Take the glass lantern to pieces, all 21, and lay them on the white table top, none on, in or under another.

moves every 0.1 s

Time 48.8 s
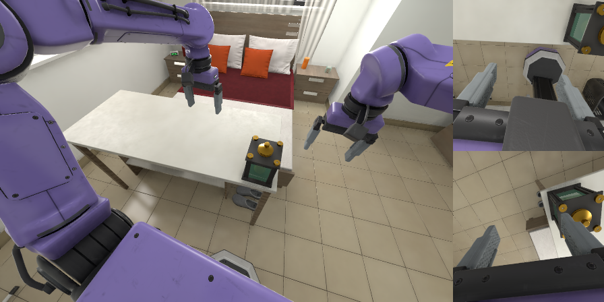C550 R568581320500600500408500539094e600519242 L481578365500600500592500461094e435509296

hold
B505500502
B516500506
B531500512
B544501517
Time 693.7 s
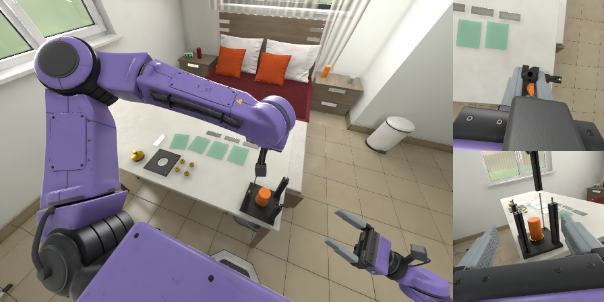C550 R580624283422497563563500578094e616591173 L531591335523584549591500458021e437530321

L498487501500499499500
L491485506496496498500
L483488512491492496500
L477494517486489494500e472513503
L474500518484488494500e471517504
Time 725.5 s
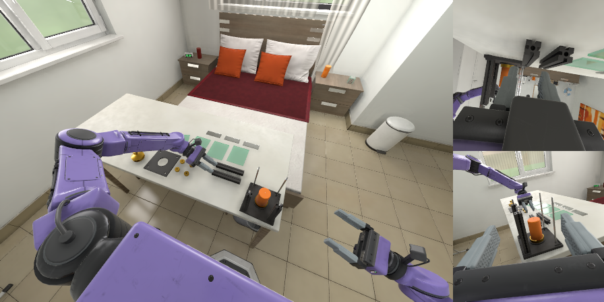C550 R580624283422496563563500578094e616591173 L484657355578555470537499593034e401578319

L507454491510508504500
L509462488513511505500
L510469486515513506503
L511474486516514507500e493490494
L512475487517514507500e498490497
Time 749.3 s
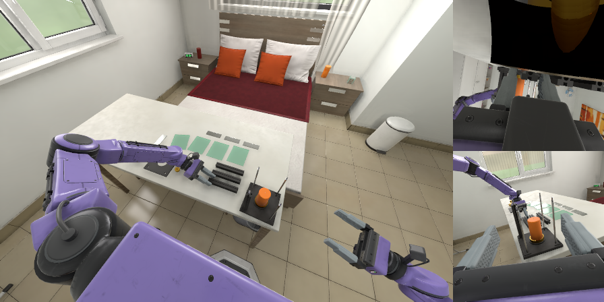C550 R580625283422497563563500578094e616591173 L482667343579554469536500593034e397580316

L500469500
L501457498501501501500
L505452495505505503500
L510455492510509504500
L514464490514512505500
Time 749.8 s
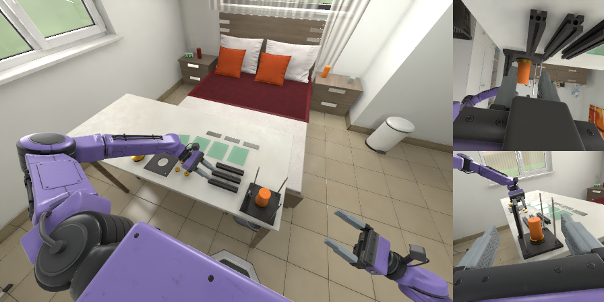C550 R580625283422496563563500578094e616591173 L484649341574559469542494590034e391573310

L516472490515513506503
L515476490516513506500
L515477490516513507500
L514477490516513507500e503492503
L514477490516514507500
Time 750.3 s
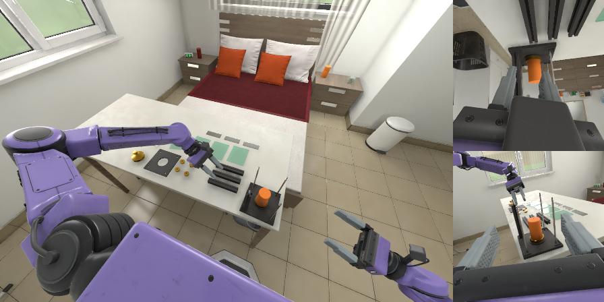C550 R580625283422496563563500578094e616591173 L491638337561574472561478576037e391568310

L515477490516514506500
L515477490516514506500
L515477490516513506503
L514476490516513507500
L515475491516513506500
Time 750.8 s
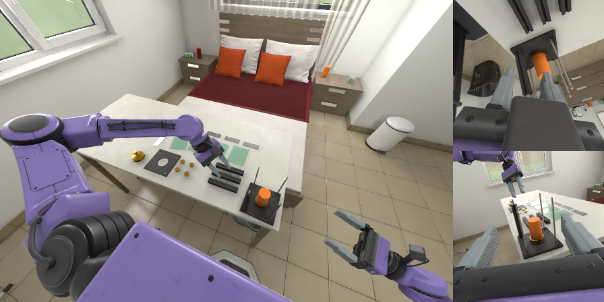C550 R580625283422496563563500578094e616591173 L498627332548586481578469554040e394562313

L515475491516513506500
L516476491516513506500
L516477490516513507500
L515480489516513507500
L513485487516514507500
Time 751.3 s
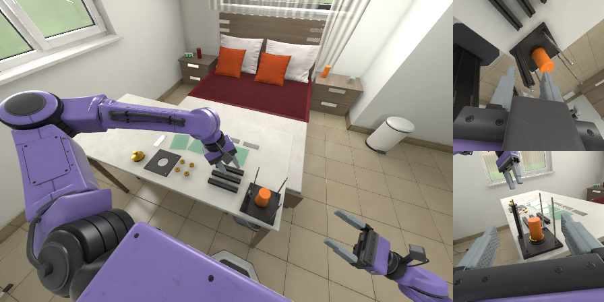C550 R580625283422496563563500578094e616591173 L504618329537593493589467531040e403551317

L512491486516514506500e521481506
L511496485516513506500e522482506
L512499485516513506500e524482506
L512500485516513506500
L512501485516513507500
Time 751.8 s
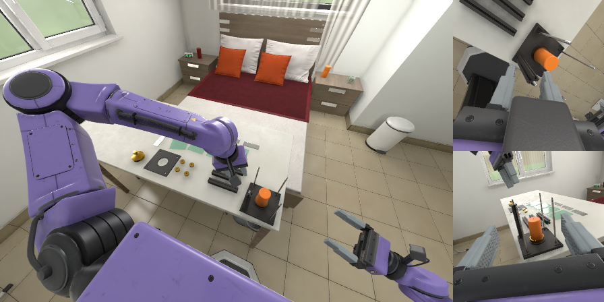C550 R580625283422497563563500578094e616590173 L510615321527596512596473501040e413542320

L512501486516513507500
L512500486516514507500
L513499486516514506500
L512499485516513506500
L512500485516513506500e537481497
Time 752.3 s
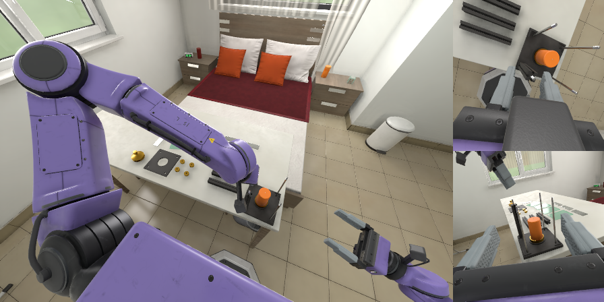C550 R580625283422497563563500578094e616591173 L516615315521592532596486475040e429531320

L512502485516513506500e539483495
L512507485515513506500e542486495
L510522488512510505500e545495499
L507536492507506503500e544506505
L503538496503503501500e534512507
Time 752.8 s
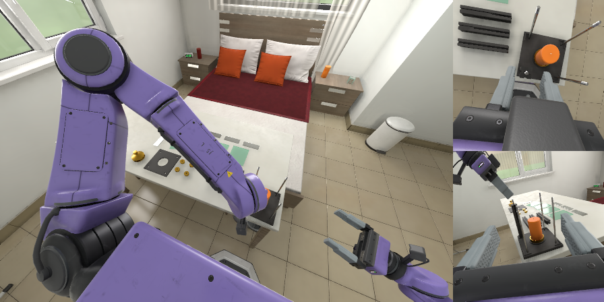C550 R580625283422496563563500578094e616591173 L520624310520587545591500459040e448527319

L501529498e521512506
L499516499
hold
hold
hold
hold
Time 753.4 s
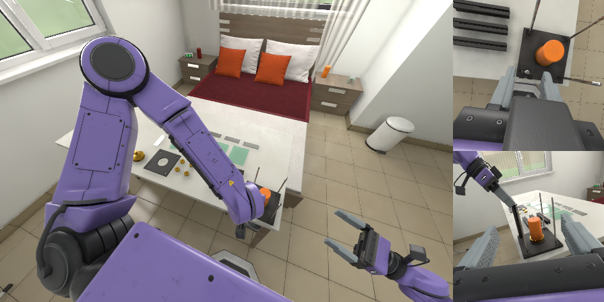C550 R580624283422497563563500578094e616591173 L520629309521587545591500459040e454530321

L499501501
L499503501500500500497
L498506501
L498509501500500500497
L498511501
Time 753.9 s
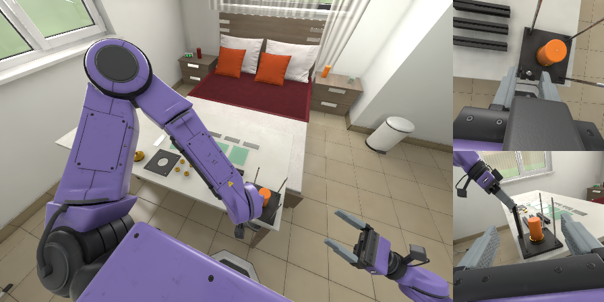C550 R580625283422497563563500578094e616591173 L520632310521587545591500459036e454531321

L499511502
L499509502
L499507501
hold
hold
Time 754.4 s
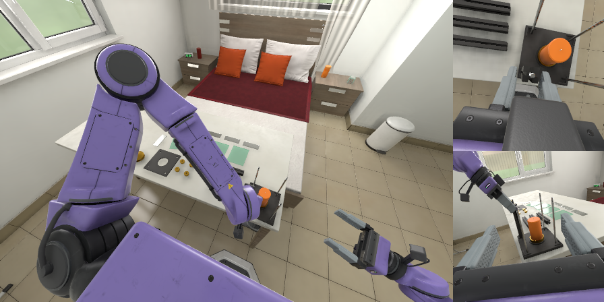C550 R580625283422497563563500578094e616591173 L519635310521587545591500459036e456533322

hold
L501501500500500500493
L502501500
hold
hold
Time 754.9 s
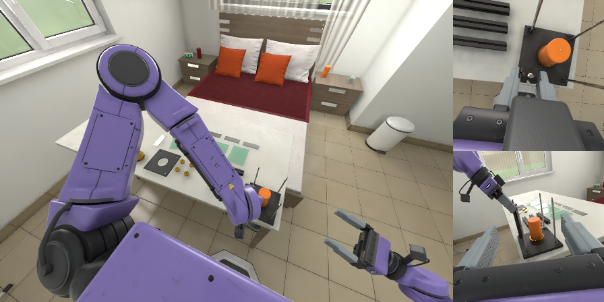C550 R580625283422496563563500578094e616591173 L520636310521587545591500459029e457533322

hold
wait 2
L500500500501500500471
hold
hold
L500500500500500500500
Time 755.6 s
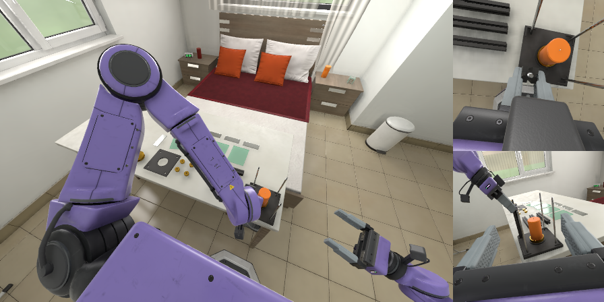C550 R580625283422496563563500578094e616591173 L520636310521586546591500459021e457533322

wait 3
L500498501
L500496501
L500494501
L500493501
L500493501
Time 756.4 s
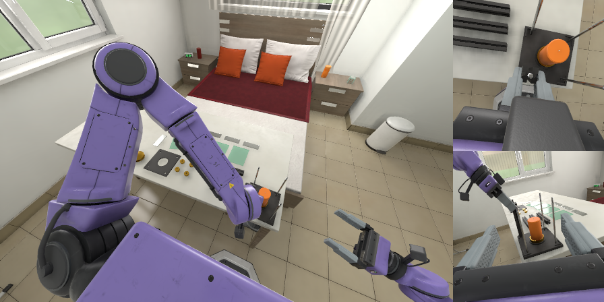C550 R580625283422497563563500578094e616591173 L520634310520587545591500459021e456532322

L500493501
L500492501
L500492501e495498500
L501493501
L500493501
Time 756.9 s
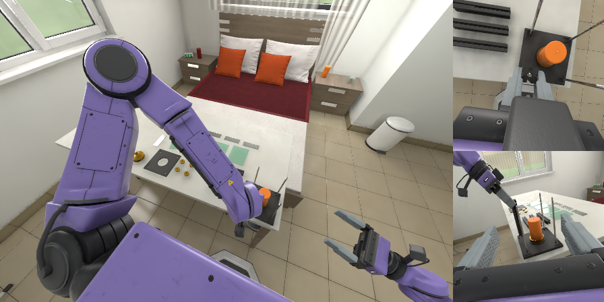C550 R580625283422496563563500578094e616591173 L520631310520587545591500459021e454531321

L500493500
L500493500
L500492500
L500492500
L500493499
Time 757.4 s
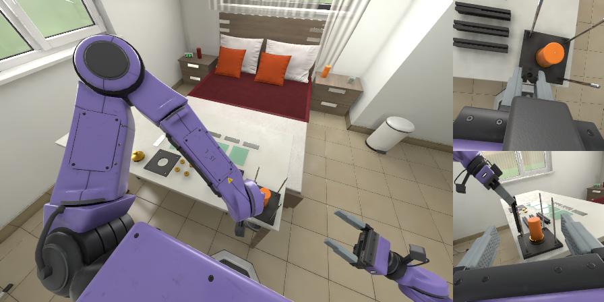C550 R580625283422496563563500578094e616591173 L520628310520587546591500459021e452529320

L500493500
L501493500
L501492501
L501492500
L501492500
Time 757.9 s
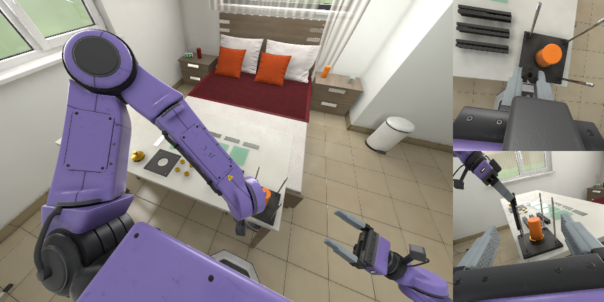C550 R580625283422497563563500578094e616591173 L520625310520587546591500459021e450527319

L501492500
L501493500
L501493501
L501494501
L500494501
